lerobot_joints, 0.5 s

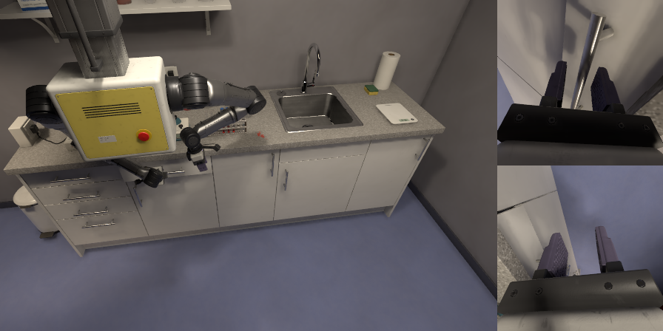R joints 55 45 -126 140 30 -89 22, 157 -224 956, -1 -21 -98, -100 2 0, 40. L joints 37 10 -125 87 -18 -87 36, 299 16 798, 79 -2 -61, 61 -1 79, 36. Torso joints 540. Base. Camera -859 -267 1864, 73 -13 -68, -17 -98 0
{"right_j1.pos": 54.8, "right_j2.pos": 45.1, "right_j3.pos": -126.0, "right_j4.pos": 140.0, "right_j5.pos": 30.4, "right_j6.pos": -89.2, "right_j7.pos": 22.1, "right_grip.pos": 42, "left_j1.pos": 37.4, "left_j2.pos": 9.7, "left_j3.pos": -124.9, "left_j4.pos": 86.9, "left_j5.pos": -18.3, "left_j6.pos": -86.8, "left_j7.pos": 36.2, "left_grip.pos": 38, "t1.pos": 540.2, "forward.pos": 0.0, "left.pos": 0.0, "turn_left.pos": 0.0}

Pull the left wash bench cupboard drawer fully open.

{"right_j1.pos": 54.8, "right_j2.pos": 45.2, "right_j3.pos": -126.1, "right_j4.pos": 139.9, "right_j5.pos": 30.3, "right_j6.pos": -89.2, "right_j7.pos": 22.1, "right_grip.pos": 42, "left_j1.pos": 37.4, "left_j2.pos": 9.4, "left_j3.pos": -124.5, "left_j4.pos": 84.8, "left_j5.pos": -18.2, "left_j6.pos": -84.8, "left_j7.pos": 36.5, "left_grip.pos": 38, "t1.pos": 540.3, "forward.pos": -0.1, "left.pos": 0.0, "turn_left.pos": 0.0}
